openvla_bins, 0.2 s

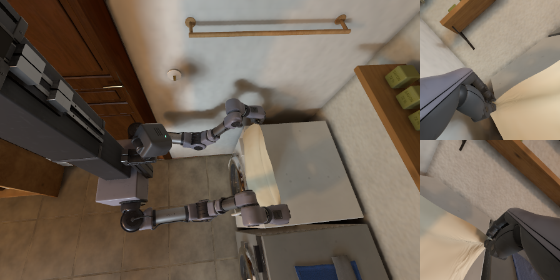R 321 325 868, 33 36 87, 94 -22 -27, 0, tips 17 45 121, 21 57 125, 5 46 125, -11 53 120, -28 49 109. L 278 -98 1054, 33 36 87, -94 22 27, 0, tips 14 -39 123, 21 -49 125, 5 -48 124, -11 -47 122, -28 -49 110. Base. Camera 1896, 4 -41 -91

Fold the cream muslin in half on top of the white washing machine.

156 130 139 127 123 130 0 128 128 128 128 128 128 128 128 128 128 128 128 128 128 128 156 130 139 127 124 130 0 128 128 128 128 128 128 128 128 128 128 128 128 128 128 128 128 128 128
